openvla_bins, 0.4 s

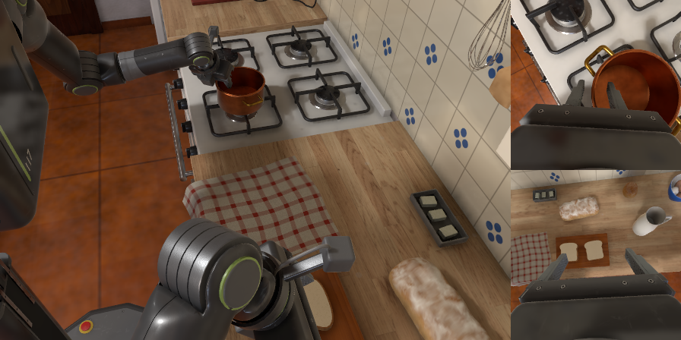R 72 178 500, 52 48 71, 23 72 -65, 110. L -103 -262 1298, 20 20 96, 93 26 -25, 42. Camera 1766, 0 -67 -74

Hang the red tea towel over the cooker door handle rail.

128 128 128 128 128 128 255 126 124 119 126 129 127 98
